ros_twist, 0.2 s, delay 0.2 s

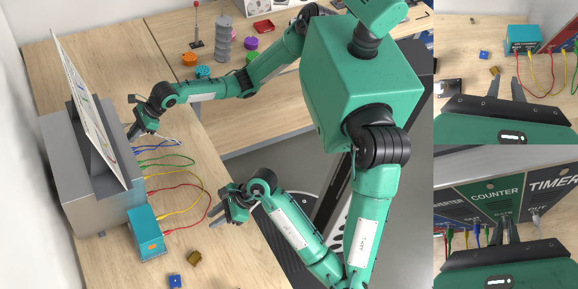R 705 -170 123, 64 18 -75, 26 -96 -1, 13. L 477 220 176, 62 1 -78, 1 -100 0, 25. Base. Camera 611 823 1327, -13 -60 -79, -99 17 4

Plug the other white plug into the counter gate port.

right_twist: {linear: {x: -0.100, y: -0.032, z: 0.099}, angular: {x: 0.00, y: 0.00, z: 0.00}}
right_gripper: {position: 0.025}
left_twist: {linear: {x: 0.001, y: 0.001, z: -0.001}, angular: {x: 0.00, y: 0.00, z: 0.00}}
left_gripper: {position: 0.025}
cmd_vel: {linear: {x: 0.000, y: 0.000}, angular: {z: 0.00}}
